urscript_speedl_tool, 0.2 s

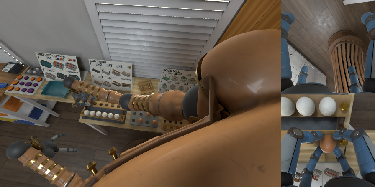R -460 866 420, 0 100 0, -61 0 79, 44, tips 0 -33 178, 31 -1 178, 0 30 178, -31 -1 178. L -567 860 31, 0 100 0, -7 0 100, 195, tips 0 110 179, 110 0 179, 0 -110 179, -110 0 179. Base. Camera 990, 0 86 50, 100 0 0

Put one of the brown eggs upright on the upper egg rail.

speedl(in_tool([-0.002, 0.000, -0.034, 0.00, 0.00, 0.00]), a=5) # right
rq_move(195) # right
set_thumb([0.000, 0.000, 0.000]) # right
set_index([0.006, 0.000, 0.000]) # right
set_middle([0.000, 0.006, 0.000]) # right
set_ring([-0.009, 0.000, 0.000]) # right
speedl(in_tool([0.000, 0.000, 0.000, 0.00, 0.00, 0.00]), a=5) # left
rq_move(0) # left
set_thumb([0.000, 0.000, 0.000]) # left
set_index([0.000, 0.000, 0.000]) # left
set_middle([0.000, 0.000, 0.000]) # left
set_ring([0.000, 0.000, 0.000]) # left
set_base([0.000, 0.000, 0.00])
